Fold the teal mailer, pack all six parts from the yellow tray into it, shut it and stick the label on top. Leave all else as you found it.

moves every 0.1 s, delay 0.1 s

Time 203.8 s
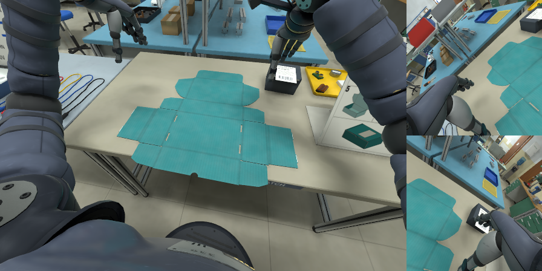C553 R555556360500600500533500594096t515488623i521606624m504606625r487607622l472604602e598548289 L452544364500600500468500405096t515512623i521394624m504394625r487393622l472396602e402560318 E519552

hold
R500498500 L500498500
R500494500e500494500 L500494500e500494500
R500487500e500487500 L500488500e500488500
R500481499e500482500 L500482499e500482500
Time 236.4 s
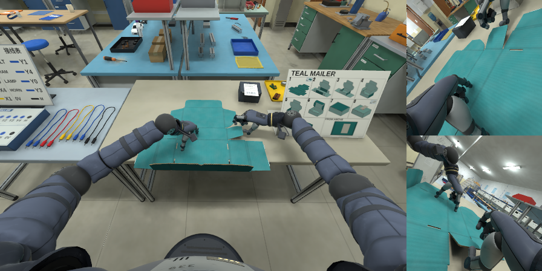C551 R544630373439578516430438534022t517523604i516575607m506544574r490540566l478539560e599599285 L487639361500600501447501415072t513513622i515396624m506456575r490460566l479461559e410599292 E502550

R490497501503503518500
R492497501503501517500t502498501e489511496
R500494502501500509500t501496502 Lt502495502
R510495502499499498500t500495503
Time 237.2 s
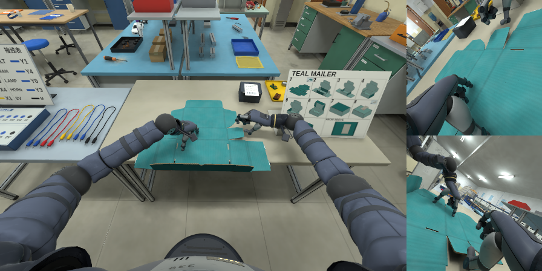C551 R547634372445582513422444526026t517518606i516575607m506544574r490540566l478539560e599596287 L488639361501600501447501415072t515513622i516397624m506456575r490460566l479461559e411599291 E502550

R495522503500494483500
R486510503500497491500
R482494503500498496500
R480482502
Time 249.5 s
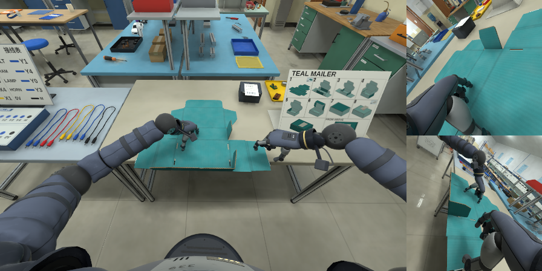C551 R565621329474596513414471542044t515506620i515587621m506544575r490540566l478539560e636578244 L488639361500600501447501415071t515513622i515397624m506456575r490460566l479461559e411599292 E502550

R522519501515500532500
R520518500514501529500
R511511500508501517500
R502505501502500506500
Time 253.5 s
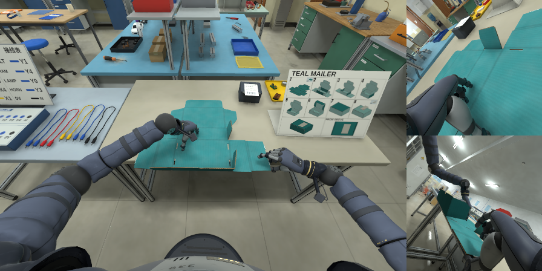C551 R564636329432566532440425528044t515506620i515587621m506544575r490540566l478539560e621603236 L488639361500600501447501415071t515513622i515397624m506456575r490460566l479461559e411599292 E502550

R490467509496491492500e519474522
R486467509496490491500e515477525 Li503512503
R482468510497489492500e509482528
R479468511498489492500
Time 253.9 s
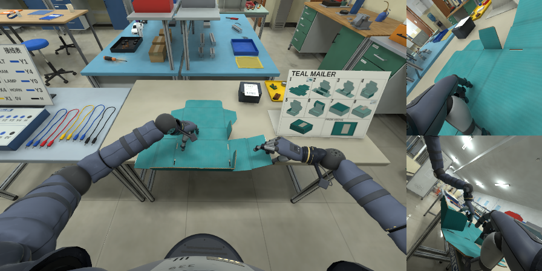C551 R558622331437575520428434523045t516506620i515587621m506544575r490540566l478539560e627594246 L488639361500600501447501416071t515513622i515397624m506456575r490460566l479461559e411599292 E502550

R477470511498489493500t499502499
R474472511498490493500
R470477511498492493500
R467481512499495493500
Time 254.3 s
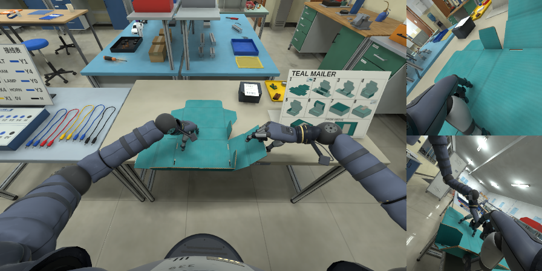C551 R546609335445583508418444511043t515507619i515587621m506544575r490540566l478539560e625590261 L488639361500600501447501415071t515513622i515397624m506456575r490460566l479461559e411599292 E502550

R465485512499497493500
R465488513499498493500
R464491513499499492500
R468495512499500493500
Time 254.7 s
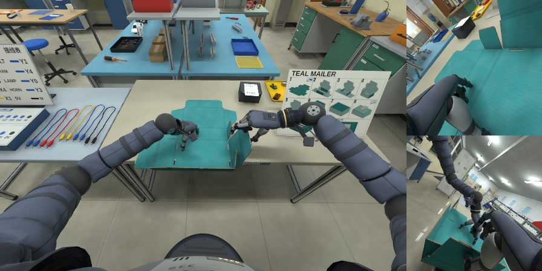C551 R534603338453588505412453509043t515507619i515587621m506544575r490540566l478539560e618589275 L488639361500600501447501415071t515513622i515397624m506456575r490460566l479461559e411599292 E502550

R497500506e499495506
R529504501500500501500t499501501e514494486 L499516497
R540502500500500497500 L494504499497502501500
R532497501498500489500 L486493502498506501500
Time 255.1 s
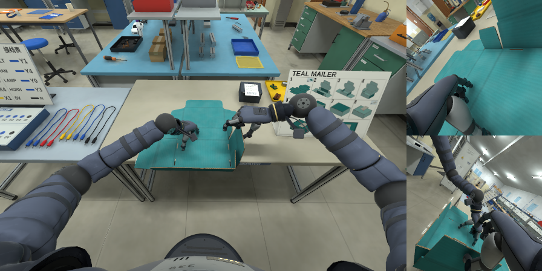C551 R536603339457590505410457509043t514507619i515587621m506544575r490540566l478539560e621586274 L488639361500600501446501416071t516512622i516396624m506456575r490460566l479461559e410598291 E502550

R517490504497500480500 L472492509500514499500t501499501
R504487504497502475500 L460496513501522497500t498502501i500502501
R490494508497512481500t501499500 L456500515502526496500t497503500i498490498
R481505512496523490500 L457500516503526495500i497488497
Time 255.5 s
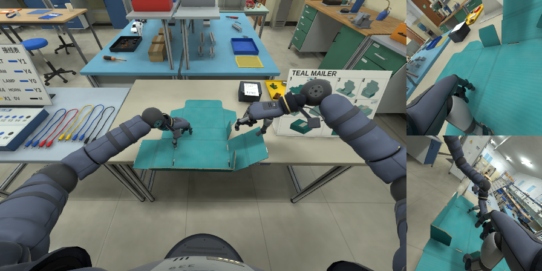C551 R543599340485599502402485514043t514508620i515587621m506544575r490540566l478539560e620577280 L475637364502600501427502431064t517511623i518406627m506456575r490460566l479461559e401592289 E502550

R477511515497529495500 L459499516503526495500i498490497
R475510516498530496500 L459499515503526496500
R474510515498530496500 L458500515503526496500
R474511515498530496500 L461501513503525495500
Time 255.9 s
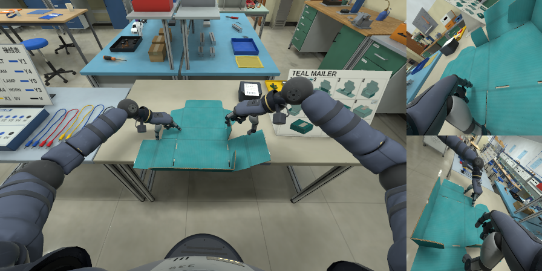C551 R533603346494600501415494553044t515507620i515587621m506544575r490540566l478539560e614578286 L457637370510600503407510463071t515512623i515395624m506456575r490460566l479461559e399588291 E502550

R474515517497530496500 L477502507502516497500
R474521518497528496500 L493501502
R477533516499521497500
R480546513500513498500 L500500500500500500500
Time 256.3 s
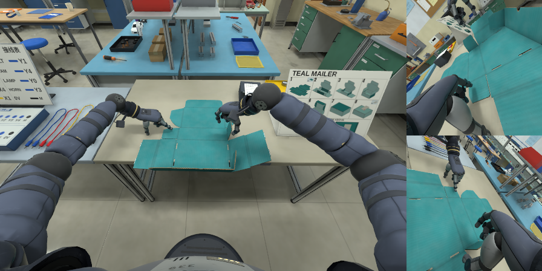C551 R522611354500600498444502583044t515507620i515587621m506544575r490540566l478539560e602582294 L449637373514599503403514482071t515512623i515394624m506456575r490460566l479461559e402587294 E502550

R485556512500507499500
R489556512e484520497
R495536507500500500500 L500500500
R499514502
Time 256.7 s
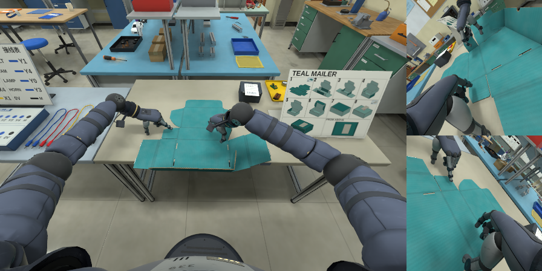C551 R517633359501600497452503588044t515507620i515587621m506544575r490540566l478539560e595590294 L449637373514599502403515482071t515512623i515394624m506456575r490460566l479461559e403587294 E502550

hold
hold
hold
R500500500
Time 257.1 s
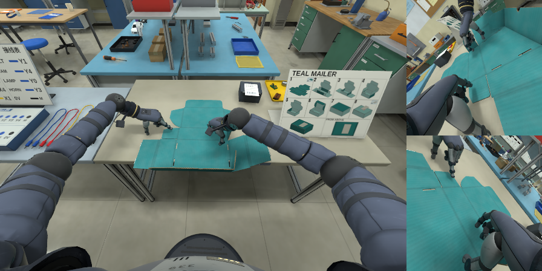C551 R517634359501600498452503587044t515507620i515587621m506544575r490540566l478539560e595590294 L449637373514599503403514482071t515512623i515394624m506456575r490460566l479461559e402587294 E502550

R500499499
R500498498
hold
hold
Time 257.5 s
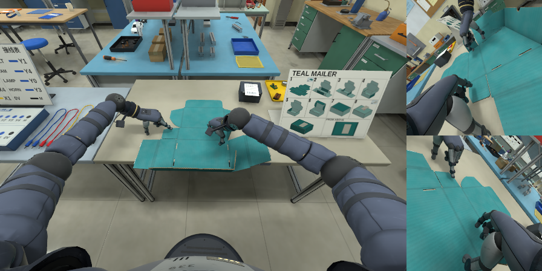C551 R517633359501600498452503587044t515507620i515587621m506544575r490540566l478539560e595590294 L449637373514599503403514482071t515512623i515394624m506456575r490460566l479461559e402587294 E502550

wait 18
Ri500501502 Lt500496501i500501500
Rt500493504i500510505 Lt500485502i500509502
Rt499485504i500517503 Lt500483498i500512501
Rt500484502i501514500 Lt500486495i500515496
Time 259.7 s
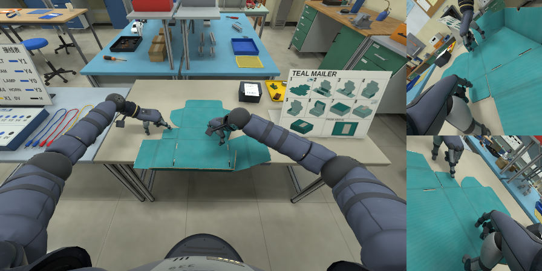C551 R517633359501600498452503587052t515502622i515595625m506544575r490540566l478539560e595590294 L449637373514599503403514482059t515502624i515400625m506456575r490460566l479461559e402587294 E502550

Rt501489500i500507499 Lt500489488i500512492
Rt500495499 Lt500490485i500513483
Ri500501500 Lt500492490i501511487
Lt500495494i500503493
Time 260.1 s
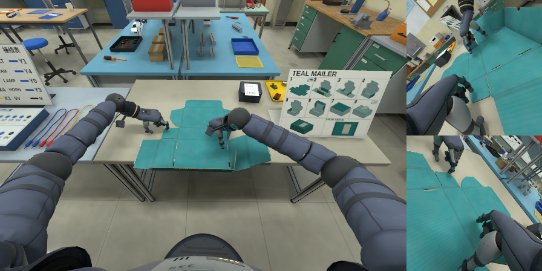C551 R517633359501600498452503587072t515487623i515606624m506544575r490540566l478539560e595590294 L449637373514599503403514482032t516486610i516421612m506456575r490460566l479461559e402587294 E502550

Lt500498499i500499500
Lt500499498i500502499
Lt500499499
hold
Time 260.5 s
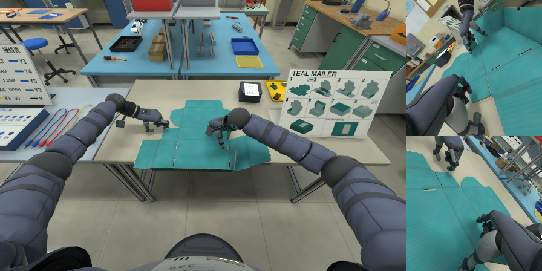C551 R517633359501600498452503587072t515488623i515606624m506544575r490540566l478539560e595590294 L449637373514599503403514482026t516482607i516425608m506456575r490460566l479461559e402587294 E502550

hold
R500507500
R499517500
R500520500 L506506499
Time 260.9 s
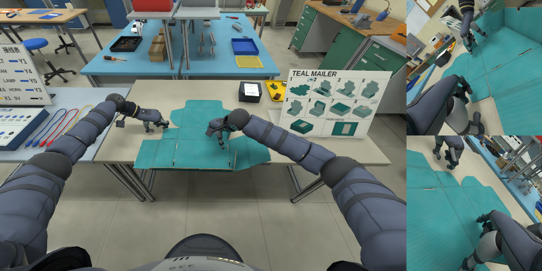C551 R516637359501600498452503587072t515488623i515606624m506544575r490540566l478539560e594591293 L449637373514599503403514482026t516482607i516425607m506456575r490460566l479461559e402587294 E502550

R501516500 L514515499
R501512500 L516517499
R502514499 L513513500
R502515499t501500500 L511508501
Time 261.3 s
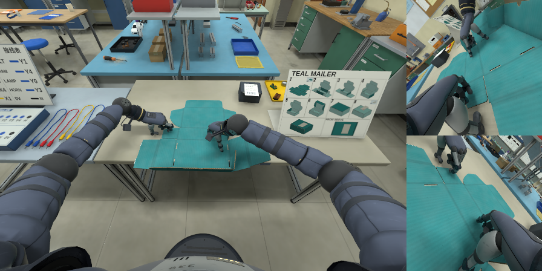C551 R516640360500600500451500587073t514487622i515606624m506544575r490540566l478539560e594593293 L454643373514599503403515482026t516482606i516425607m506456575r490460566l479461559e406590296 E502550

L512505500
L514504500
Rt502502501i502500500 L515504500t501499500
L511500501499500495500
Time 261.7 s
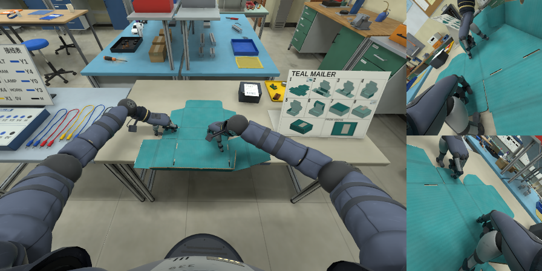C551 R516640360500600500451500587073t514487622i514605624m506544575r490540566l478539560e594594293 L459643373513599503403514481028t515484607i516425607m506456575r490460566l479461559e407591296 E502550

L509495500499500489500
Rt503503501i503501500 L507490501499500484500t503496499
Rt504504501 L507487502499500481500
Rt504505501 L507487501499500480500t504494497
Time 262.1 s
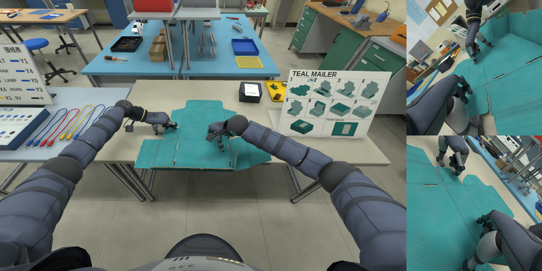C551 R517640360500600501452499587073t514486621i514604624m506544575r490540566l478539560e595594292 L460638373533595503407532481029t515485608i516425607m506456575r490460566l479461559e408593295 E502550

Rt504503501i504502500 L508488501499500480500
Rt504501501i504502500 L508489501499500481500t504493497
Rt504498500i504502500 L509491500499500481500
Ri504502500 L510493500499500480500
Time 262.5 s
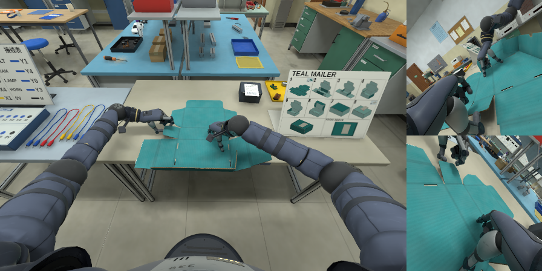C551 R517640360500600501452499588074t514486621i514605624m506544575r490540566l478539560e595594292 L461632373557582503420556481024t516480605i516425607m506456575r490460566l479461559e410595294 E502550

R500514499t504498499 L511495500499501480500t503498499
Ri504502500 L510497500499501480500t503500500
Rt504499500 L510497501499501481500t503502501
Rt503499500 L502496502499500489500t503504502
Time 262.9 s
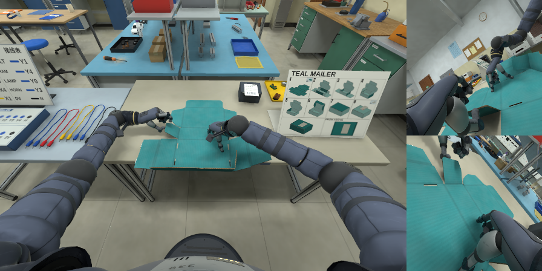C551 R517640360500600501452499588076t516484620i515606624m506544575r490540566l478539560e594594293 L463626373577563502438576481020t517476603i516425607m506456575r490460566l479461559e416597297 E502550

Ri504502500 L491494503499500499500t502506503e491495499
L487503503501500511500t501506503e483493496
L489517503503499520500t499503502
Rt501499500 L494530502503498525500t498501500
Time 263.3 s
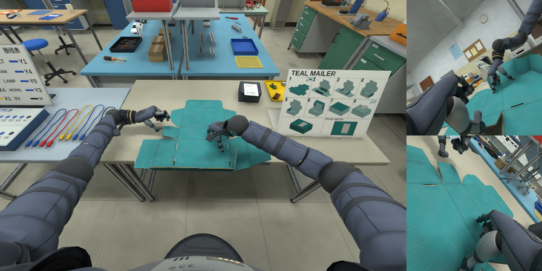C551 R516640360500600501452499588076t516484620i515606624m506544575r490540566l478539560e594594292 L459628373568573504429568482026t519482607i516425607m506456575r490460566l479461559e411595295 E502550

L497533502503498526500t498500500
L503525503503499521500
Rt501500500 L512515502502499513500
L518499502501500506500
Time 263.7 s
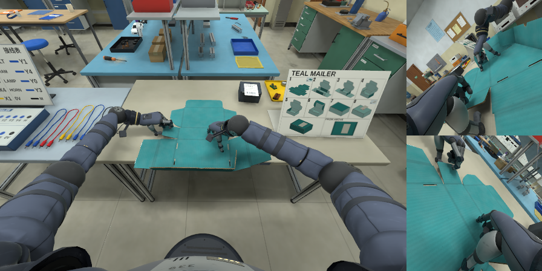C551 R516640360500600501452499588077t516483621i515606624m506544575r490540566l478539560e594594292 L459639373543590508412544483026t517482607i516425607m506456575r490460566l479461559e408595293 E502550

Rt500501500 L519485502t500499500
L520476502
L522475501
Rt500501500 L526480501e500494504
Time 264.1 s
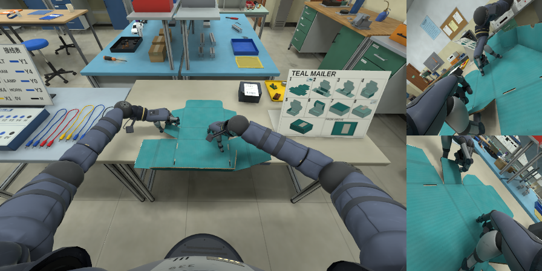C551 R516640360500600501452499588076t515484620i515606624m506544575r490540566l478539560e594594292 L468630373542591508411542483026t516482607i516425607m506456575r490460566l479461559e407594293 E502550

Ri504501500 L530486502t500499499
Rt499500500 L532493501
Rt499499500 L533500501
L532508501
